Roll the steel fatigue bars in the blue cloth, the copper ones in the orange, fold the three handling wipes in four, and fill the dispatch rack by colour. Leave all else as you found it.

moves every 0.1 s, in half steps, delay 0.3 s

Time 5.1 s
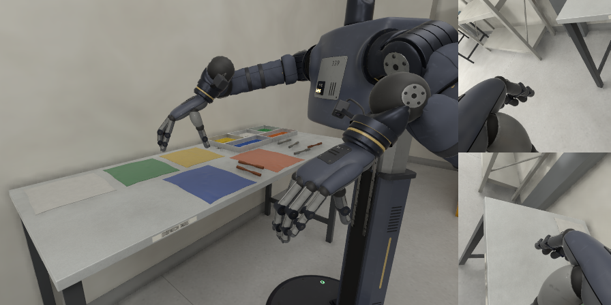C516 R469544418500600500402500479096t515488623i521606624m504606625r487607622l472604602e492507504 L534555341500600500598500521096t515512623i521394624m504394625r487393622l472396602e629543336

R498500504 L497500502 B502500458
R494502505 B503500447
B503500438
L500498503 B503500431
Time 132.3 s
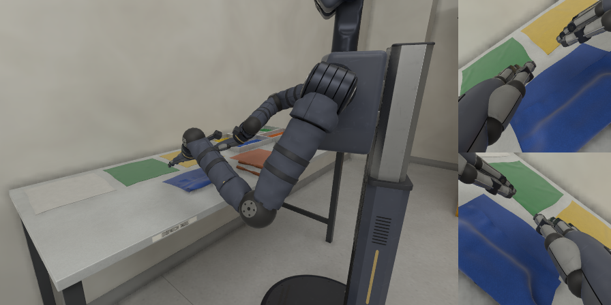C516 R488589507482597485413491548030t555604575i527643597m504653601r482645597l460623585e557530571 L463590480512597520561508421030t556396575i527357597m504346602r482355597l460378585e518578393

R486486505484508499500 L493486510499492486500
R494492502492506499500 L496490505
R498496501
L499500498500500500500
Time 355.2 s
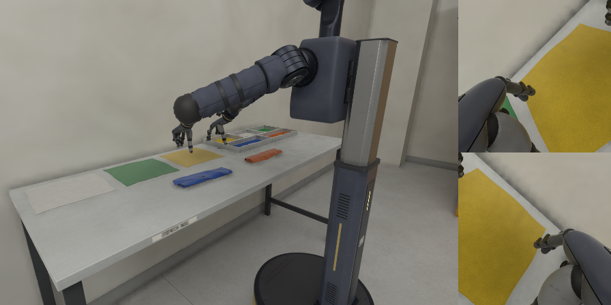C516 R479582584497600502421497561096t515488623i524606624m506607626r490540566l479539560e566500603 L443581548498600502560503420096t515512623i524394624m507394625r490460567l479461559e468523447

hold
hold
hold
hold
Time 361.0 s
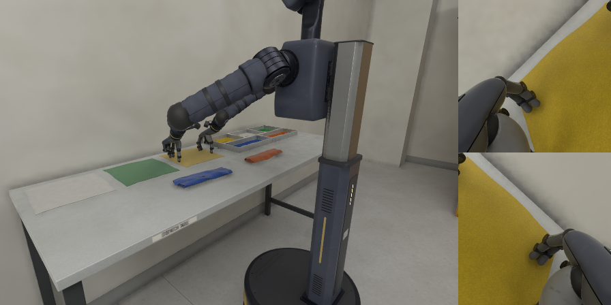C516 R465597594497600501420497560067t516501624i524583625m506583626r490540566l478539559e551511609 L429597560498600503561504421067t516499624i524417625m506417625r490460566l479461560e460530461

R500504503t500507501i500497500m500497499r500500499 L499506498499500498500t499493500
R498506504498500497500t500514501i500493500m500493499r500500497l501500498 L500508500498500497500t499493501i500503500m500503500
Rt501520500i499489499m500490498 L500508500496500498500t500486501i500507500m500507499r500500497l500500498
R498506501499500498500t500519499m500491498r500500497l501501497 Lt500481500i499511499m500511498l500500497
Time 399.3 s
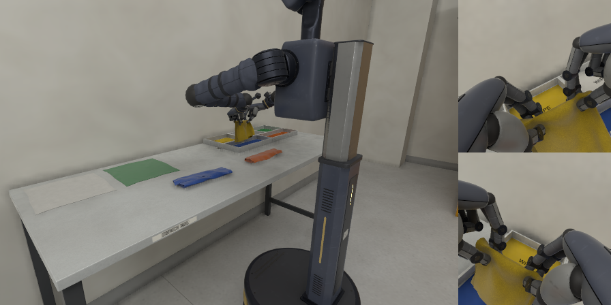C516 R525563627460590482421476556000t517541623i523556626m506554624r490543556l478542551e639499630 L512564613514590541561525425001t516459622i524443625m506443625r490457556l478458551e466517514

R493524508496500495500 L493524508495500496500
R492524509 L490526507
R490520510499500498500 L489520508498500497500
R487518512498500497500 L487518510
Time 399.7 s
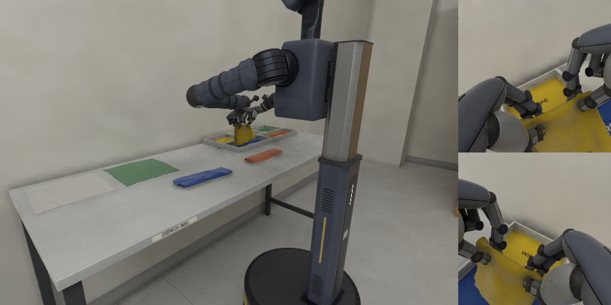C516 R524569627464591479420482557000t517541623i523556626m506554624r490543556l478542551e636499631 L511569614518591537562519424001t516459622i524443625m506443625r490457556l478458551e467518515

R485516513 L485518513499500498500
R482516516 L482518516
R481516519 L479516518
R478514521499500498500 L477514519499500498500e503496508
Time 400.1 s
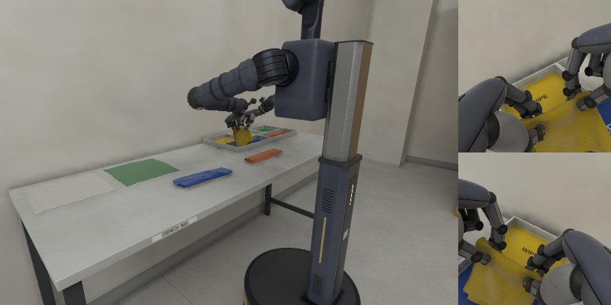C516 R522573630466591478419484557000t517541623i523556626m506554624r490543556l478542551e631500633 L509574616519591535562516423001t516459622i524443625m506443625r490457556l478458551e468520515

R477514522 L477512522e504494509
R475512523 L475512523e506494511
R477514522 L474514522e507500510
R477514522502500499500 L474512522500500500500
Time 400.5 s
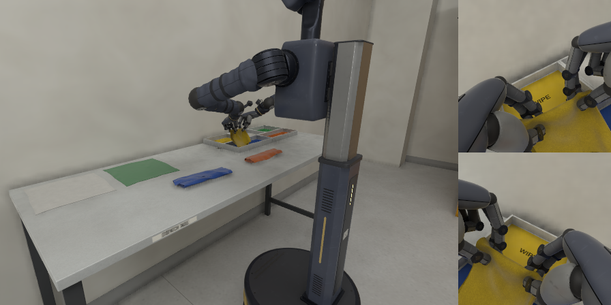C516 R517577634467591477419485557000t517541623i523556626m506554624r490543556l478542551e626501634 L505577620520592534562515423001t516459622i524443625m506443625r490457556l478458551e469521516

R477512522500500497500 L478512521499500498500
R478512524 L478512521
R477510522t500513495 L477512519497500500500
R475512521499500498500 L477512519
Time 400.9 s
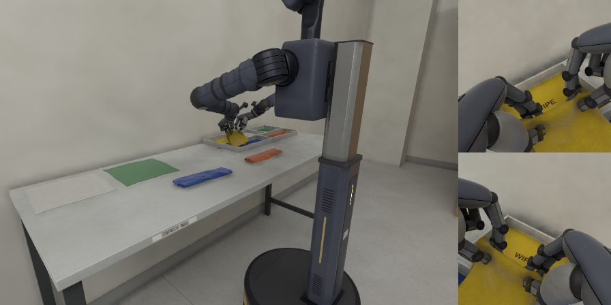C516 R512580639468592477419486557000t517541623i523556626m506554624r490543556l478542551e619501635 L499580625521592534562515423001t516459622i524443625m506443625r490457556l478458551e471520518

R477512522 L475510521499500498500
R477510522499500498500 L475510521
R478512521498500497500 L475508521499500498500
R478510521 L478510521
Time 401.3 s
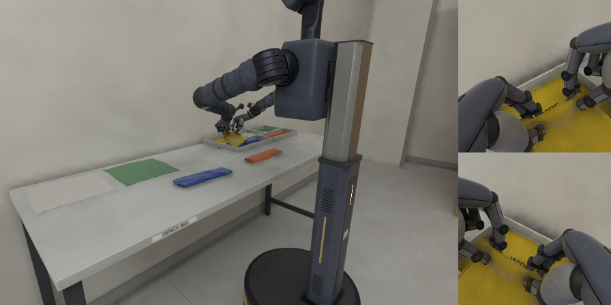C516 R507582644469592476419487557000t517542623i523556625m506554624r490543556l478542551e610500636 L494583630521592532562513423001t516459622i524443625m506443625r490457556l478458551e473520521

R481508519 L480510517499500498500e512492516
R486506515499502498500 L487508512
R493502508 L490500507
L497500502
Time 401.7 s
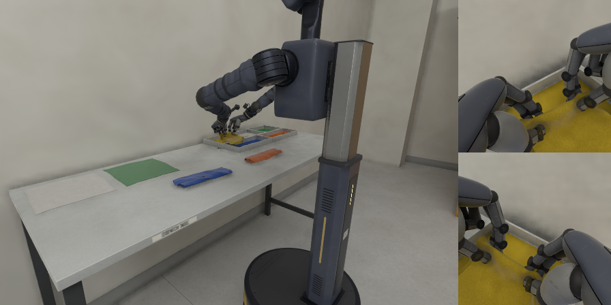C516 R502585648470592475418489557000t517542623i523556625m506554624r490543556l478542551e600496635 L489585634523592531562511422001t516459622i524443625m506443625r490457556l478458551e476520524

R500500500
hold
hold
hold
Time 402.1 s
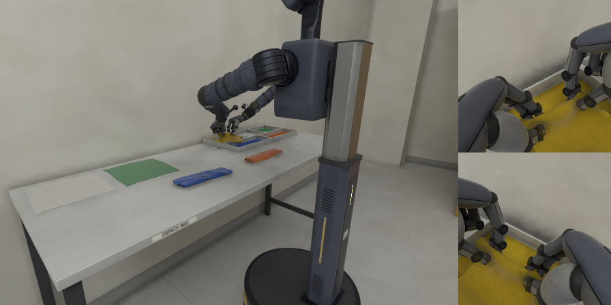C516 R500586650470592475419490558000t517542623i523556625m506554624r490543556l478542551e595494635 L488586636523592531562511422001t516459622i524443625m506443625r490457556l478458551e477519526

hold
R497502502 L495502504
R492504509 L490504507
R488508514 L486508511
R483510515 L483510515497498500500
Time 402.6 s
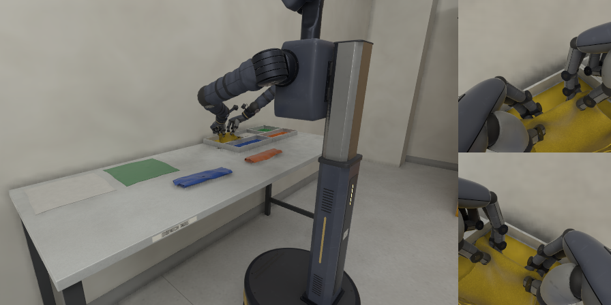C516 R500586650470592475419490558000t517542623i523556625m506554624r490543556l478542551e595494635 L488586636523592531562511422001t516459622i524443625m506443625r490457556l478458551e477519526

R483510517 L482510516
R481508519499500498500 L482508516500500500500
R483510517e458502486 L483510517e525514514
R482510516e472514489 L480510517500500500500e529516516
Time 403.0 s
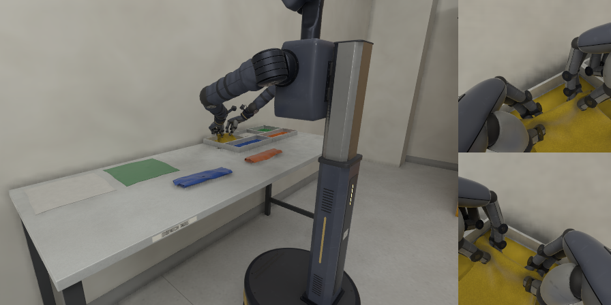C516 R498588652471592475419490557000t517542623i523556625m506554624r490543556l478542551e589494633 L485588638523592531563510423001t516459622i524443625m506443625r490457556l478458551e480520529

R485510516e478518491 L482510516e530514517
R485508516e481518491 L483508515500500500500e530510517
R487508512502500499500e484516492 L487508512e530510517
R490508510e487514492 L488506511e530508517
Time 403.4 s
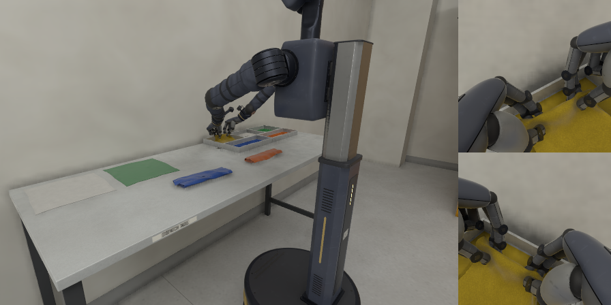C516 R494590656471592474419491557000t517542623i523556625m506554624r490543556l478542551e580494631 L481590642524592530562509422001t516459622i524443625m506443625r490457556l478458551e485522532

Re490508497 L492504506
R498500501500500500500
R500498500
hold
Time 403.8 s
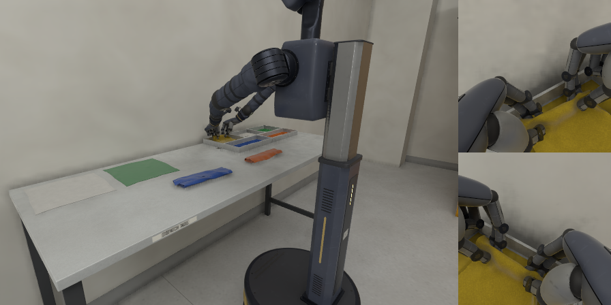C516 R491592659472592474419491557000t517542623i523556625m506554624r490543556l478542551e576497629 L478592645524592530562509422001t516459622i524443625m506443625r490457556l478458551e492524536

hold
hold
R502500499t500510496i499493497m500496498r500500501l500500501e507502502 L502500499t501491497i498505498m500505498r500500501l500500501
R503498498t499499499i500501499m500504500r500499502l500500503e509504506 L503500498t500501500i499498500m500498500r500501504
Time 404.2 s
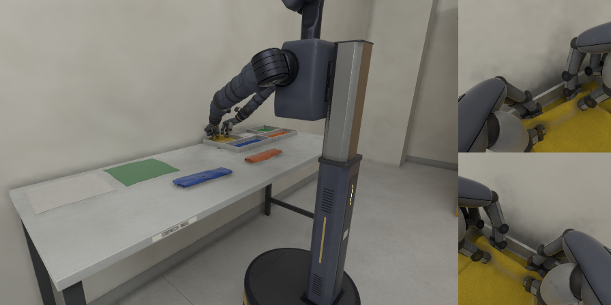C516 R491592659472592474419491557000t517542623i523556626m506554624r490543556l478542551e575497628 L478592645524592530562509422001t516459622i524443625m506443625r490457556l478458551e493524536

R503498498t498486501i500511500m501513501r500499505l501498506e512500503 L502498496t499513501i500489500m500490500r500502508l501501504
R502498496t498482501i500514500m501515501r500498505l501498507e510500503 L502498496t499517502i501487501m500487501r500501506l501502505
R504500495t498483502i500513501m500512501r500499504e508502504 L504500495t499516502m500489501
R505500496t499492501i500506500l501499503 L505500496i500495500r500500502
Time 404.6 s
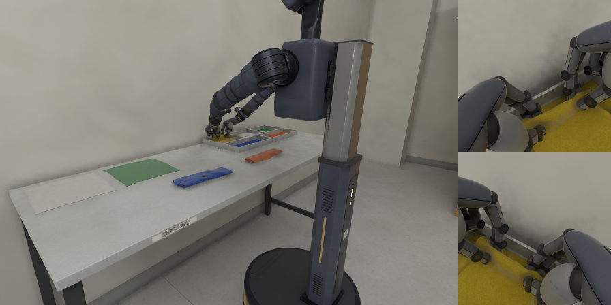C516 R491591659472592474419491557001t517541623i524557625m506556624r490543557l478541553e577498629 L478592645524592530562509422003t516460623i523442625m506442625r490458558l478458552e492524536

R505500496m500502500r500500502l500500501 L503498498t500503500r500500502l500500502
R502498496r500500502l500500501 L505496496
R502494496r500500502 L504494495r500500501l500500502
R502488496r500500502 L502490496r500501501
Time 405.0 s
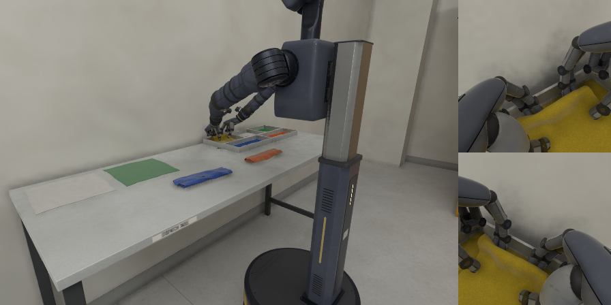C516 R492591658472592474419491557032t515523625i524570625m506570625r490541562l479539559e578498630 L479592644524592530563509423032t515477625i524430625m506430626r490459564l478460556e490524535

R502484496 L500484497
R502480499501500502500r500499501 L502478499
R503476498r500499501 L503474498501500502500l501501501
R505476496501500502500 L504476495
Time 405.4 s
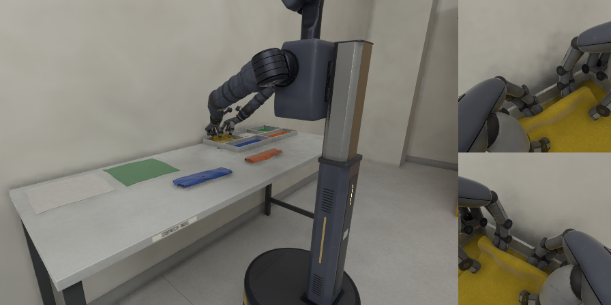C516 R492590657472592474418491557032t515523625i524570625m506571625r490541565l478539560e580497630 L479590643523592530563509423032t515477624i524430625m506429626r490459566l478460559e488523534

R506476495501500502500 L507478492501500502500
R511476494503500500500 L507478490502500503500
R516474491504500502500 L511476484501500504500
R520476490504500502500 L510476480501500504500
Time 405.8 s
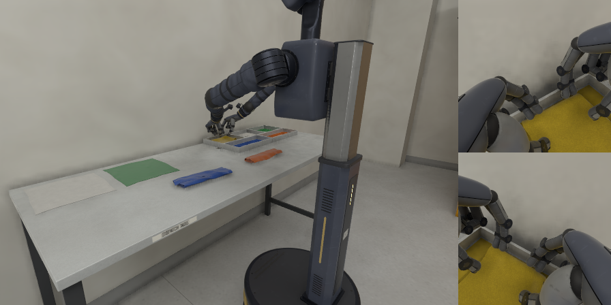C516 R493585657471592475419490557032t515523625i524570625m506571625r490540566l478539560e582493631 L480585643523592531562510423032t515477624i524430625m506429626r490460566l479461560e484521532

R520478493506500501500 L509478481501500504500
R515482494 L508482484501500504500
R508490494
L500498497
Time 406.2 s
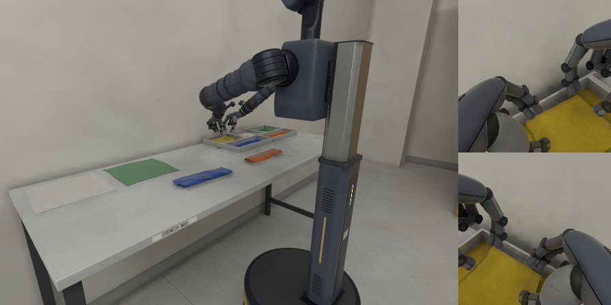C516 R497580655470593478419487557032t515523625i524570625m506571625r490540566l478539560e589489633 L482580639519593532562513423032t515477624i524430625m506429626r490460566l479461560e479520528

hold
L500500500
R499500498t500496500i500504500m500504500 L499498496t500505500i500496500m500496500
R497494485503502498500t500488500i500512500m500512500 L490494480496500501500t500513500i500487500m500487500
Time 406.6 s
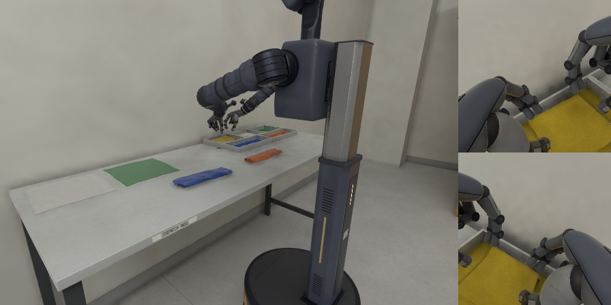C516 R498578655470593479419486557032t515523625i524570625m506571625r490540566l478539560e593488634 L483578638518593532562515423032t515477624i524430625m506429626r490460566l479461560e476519526

R493490470504502495500t500488500i500512500m500512500 L480490463494500502500e468482474
R490486460504502492500 L474488447492502503500e460478463
R488486454504504492500 L470486440492502503500e457480455
R487484452504504492500 L468484437492502503500e457478452
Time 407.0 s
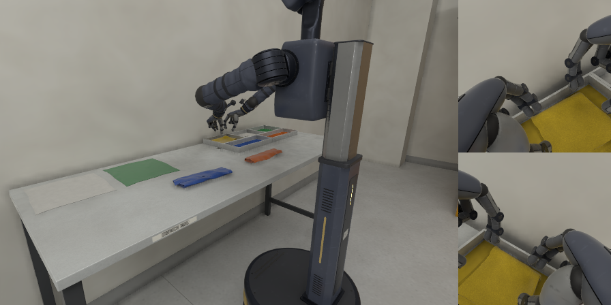C516 R498577653471594480419487557046t514516625i524578625m506578625r490540566l478539560e593487634 L481578635517594530562513423048t515484624i524422625m506421626r490460566l479461560e475519524

R486484451504504492500e486486495 L467484435491502504500
R483484450506504491500e486490495 L463484433491502504500
R484488447506504491500e484494495 L460486433491502504500
R479490448504504492500e478498494 L458490434491504504500
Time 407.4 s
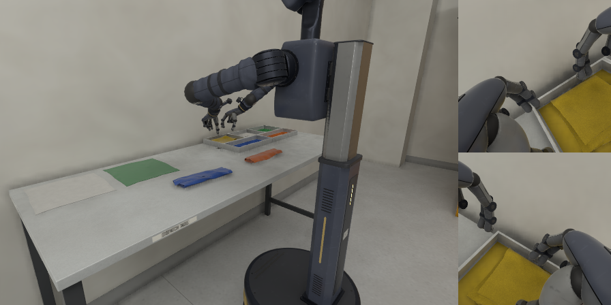C516 R495574643476596484420490559057t514511625i524583625m506583625r490540566l478539560e590482633 L475575622515596525561511421058t515490624i524417625m506416626r490460566l479461560e466514515

R478494449504504492500e476512495 L457494435491504504500
R473498450504502492500e474522495 L454500437491502504500
R469502448504502492500e474532495 L452502438491502504500
R465504446504504492500e466532491 L449502438492502506500
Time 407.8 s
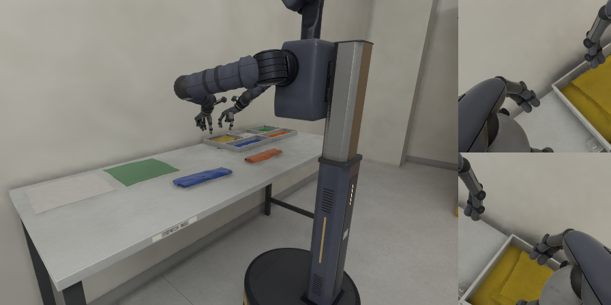C516 R492572632481598488422492562057t514511625i524583625m506583625r490540566l478539560e586481632 L466572607512598519559508420058t515490624i524417625m506416626r490460566l479461560e458509503

R462506441504504492500e449516481 L444504434494502505500
R458506439504502492500 L442506431494504505500
R454506437505502494500 L439506431492504506500
R455508439505504494500 L440508432491502504500
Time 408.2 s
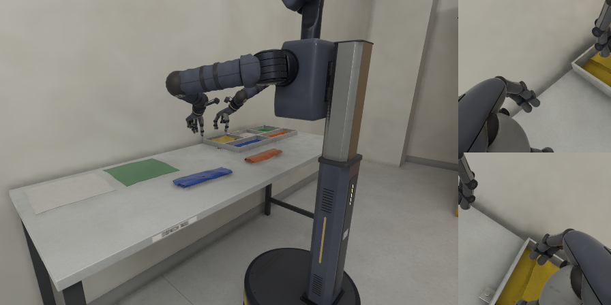C516 R485572621487599492423495563057t514511625i524583625m506583625r490540566l478539560e580487630 L455572593508599513558506418058t515490624i524417625m506416626r490460566l479461560e453505491

R456508440504504492500 L444508434492502503500
R457508442504504492500e441522461 L445508436494504505500e496484454
R458508444505502494500e445528459 L445508439494504505500
R461508447504502495500 L447508442494502505500
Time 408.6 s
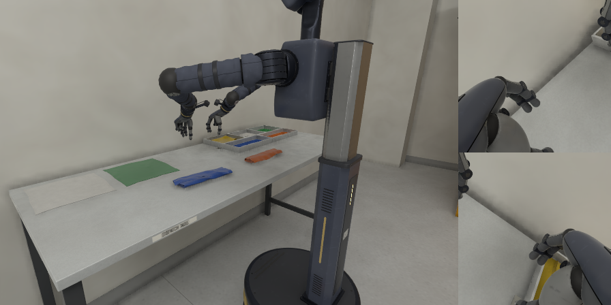C516 R475574608493600495424497565057t514511625i524583625m506583625r490540566l478539560e566489624 L442574578505600507556503417058t515490624i524417625m506416626r490460566l479461560e451503478

R464508452504502495500 L452508446495502504500
R469506458504502495500 L461506454495502504500
R475504466502502496500 L468504464
R487502482 L482502479497500502500
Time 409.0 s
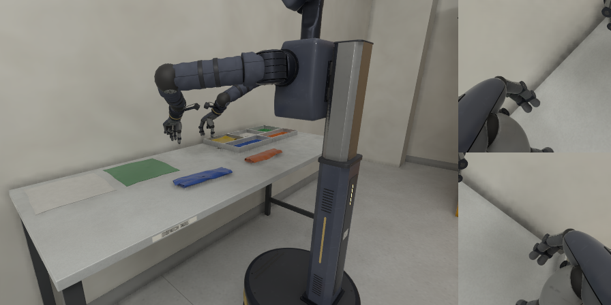C516 R467576596498600498425500566057t514511625i524583625m506583625r490540566l478539560e554494615 L430576565501600502554501416058t515490624i524417625m506416626r490460566l479461560e450500469

R496500495
hold
hold
hold
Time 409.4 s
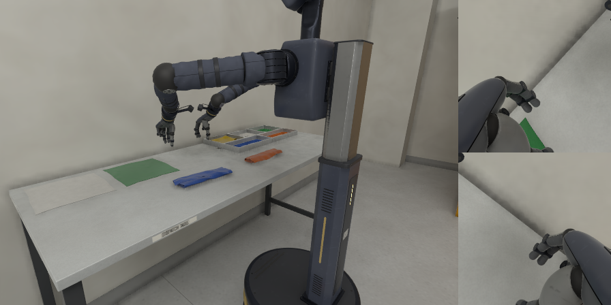C516 R462577590500600500426501567057t514511625i524583625m506583625r490540566l478539560e547496608 L424577558500600500553500415058t515490624i524417625m506416626r490460566l479461560e450500463

hold
B500500501
B500500506
B500500513
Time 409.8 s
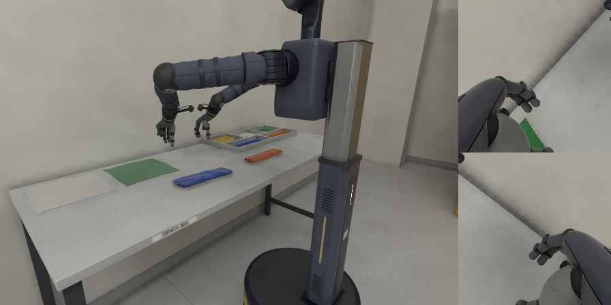C516 R462577590500600500426500567057t514511625i524583625m506583625r490540566l478539560e547496608 L424577558500600500553500415058t515490624i524417625m506416626r490460566l479461560e450500463

B500500521
R499500496 L498500497 B500500528
B500500534
L500500497 B500500540
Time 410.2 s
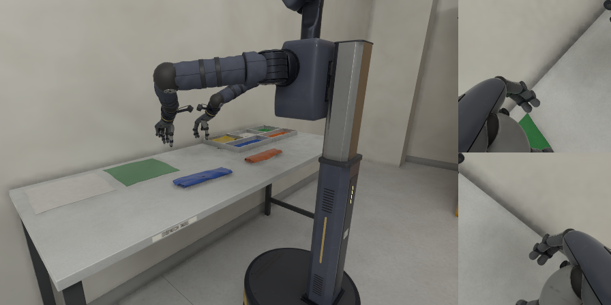C516 R460577587500600499424500565057t514511625i524583625m506583625r490540566l478539560e546496607 L423577554500600500555500417058t515490624i524417625m506416626r490460566l479461560e451500461

B500500546
B500500551
L500500497 B500500556
R499500498 B500500562
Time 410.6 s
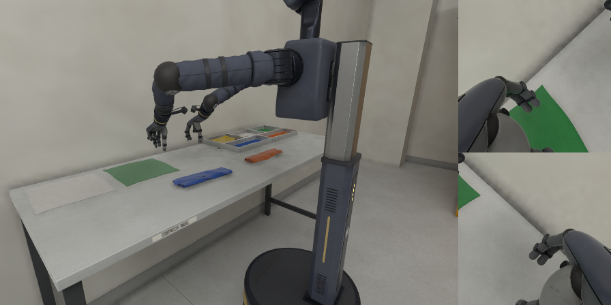C516 R452577573500600500418500557057t514511625i524583625m506583625r490540566l478539560e535496603 L418577536500600500564500423058t515490624i524417625m506416626r490460566l479461560e456500448

B500500567
R500498497 B500500571
B500500574
L500498500 B500500577
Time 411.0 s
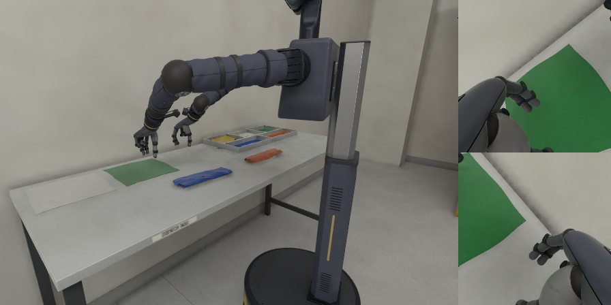C516 R441577548500600500409500541057t514511625i524583625m506583625r490540566l478539560e518496593 L414577506500600500576500436058t515490624i524417625m506416626r490460566l479461560e466500427

B500500579
L502498499 B500500582
B500500583
R502500499 B500500584
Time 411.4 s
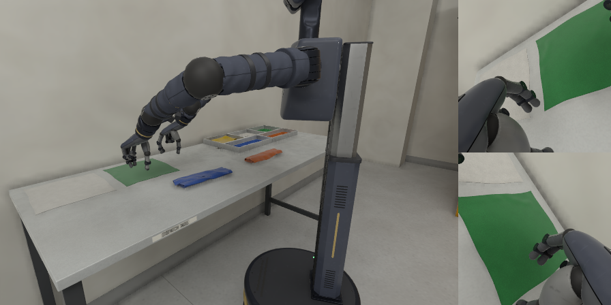C516 R434577515500600500402501520057t514511625i524583625m506583625r490540566l478539560e499496576 L417577467500600500589500454058t515490624i524417625m506416626r490460566l479461560e486500403

L500500500 B500500585
B500500585
B500500584
B500500582
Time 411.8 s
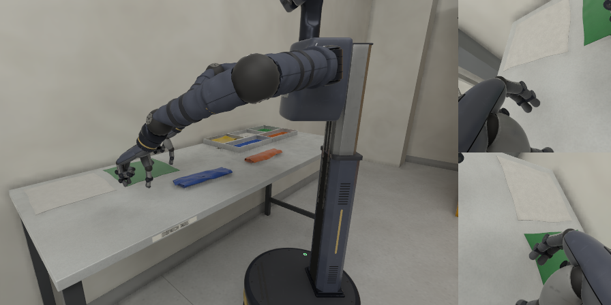C516 R435577476501600500400501494057t514511625i524583625m506583625r490540566l478539560e483496553 L431577427500600500598500478058t515490624i524417625m506416626r490460566l479461560e513500381

B500500581
B500500578
B500500575
B500500571
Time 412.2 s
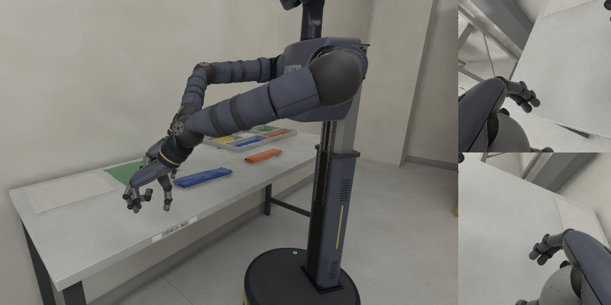C516 R446577440501600500405501470057t514511625i524583625m506583625r490540566l478539560e473496526 L454577391500600500600500503058t515490624i524417625m506416626r490460566l479461560e545500367

B500500567
B500500563
L500498503 B500500558
R498498501 B500500553
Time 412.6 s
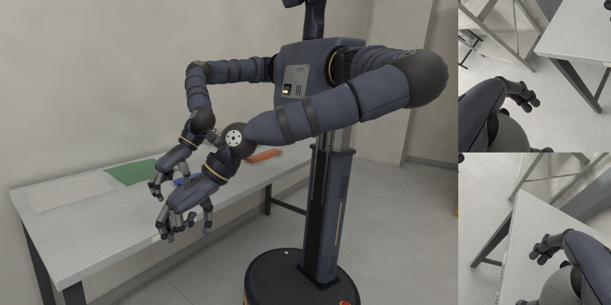C516 R463577411500600500414501449057t514511625i524583625m506583625r490540566l478539560e470496500 L482577365500600500597500525058t515490624i524417625m506416626r490460566l479461560e577500362

L498498501 B500500547
R497500502 B500500541
L498500501 B500500534
R500500503 L498500501 B500500528
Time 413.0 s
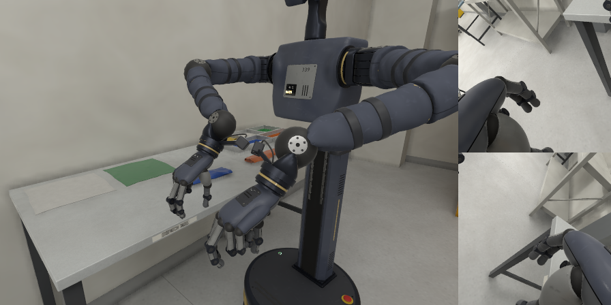C516 R480577391500600500424500435057t514511625i524583625m506583625r490540566l478539560e472496480 L507577349500600500591500542058t515490624i524417625m506416626r490460566l479461560e601500363

B500500521
L498500501 B500500514
R497500502 L497500502 B500500508
B503500503
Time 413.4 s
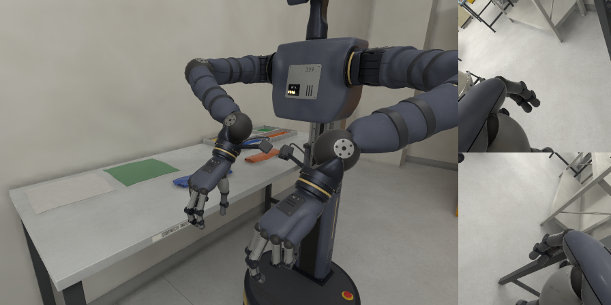C516 R491577382500600500431500428057t514511625i524583625m506583625r490540566l478539560e475496468 L522577343500600500586500550058t515490624i524417625m506416626r490460566l479461560e616500366

B513500500
B526500499
B539500499
B549500499
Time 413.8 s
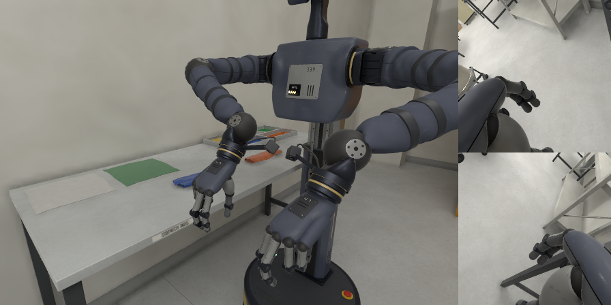C516 R492577380500600500432500426057t514511625i524583625m506583625r490540566l478539560e475496465 L524577341500600499585500552058t515490624i524417625m506416626r490460566l479461560e619500367

B556500499
B558500499
B558500499
B554500500
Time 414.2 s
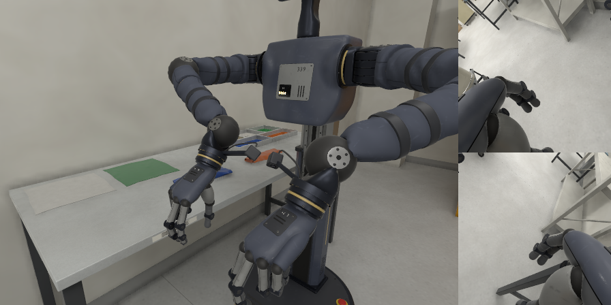C516 R480577366500600500432500427057t514511625i524583625m506583625r490540566l478539560e465496454 L511577328500600500585500552058t515490624i524417625m506416626r490460566l479461560e608500355

B546500500
L501498502 B536500500
B523500500
B510500499
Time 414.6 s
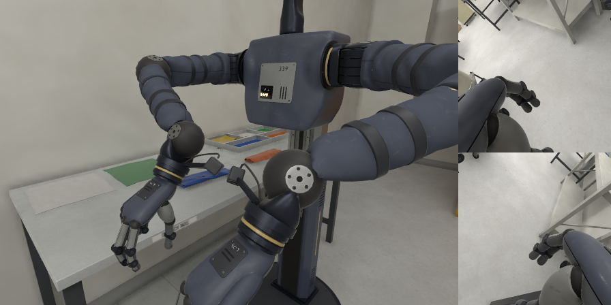C516 R462577349501600500432501427057t514511625i524583625m506583625r490540566l478539560e447496436 L494577310500600500585500552058t515490624i524417625m506416626r490460566l479461560e591500337

B502500496
B499500490
B499500483
B500500475
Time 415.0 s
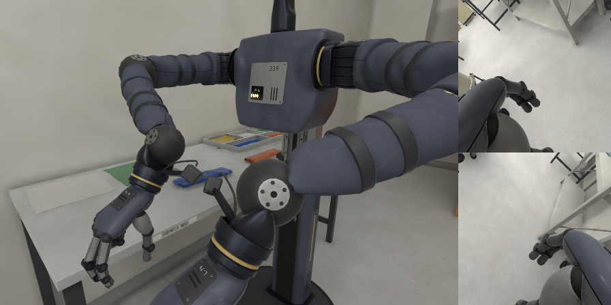C516 R456577343501600501432501427057t514511625i524583625m506583625r490540566l478539560e440496428 L488577304500600500586500552058t515490624i524417625m506416626r490460566l479461560e583500329

R494502499 L494502499 B500500468
B500500462
B500500456
L500498503 B500500450
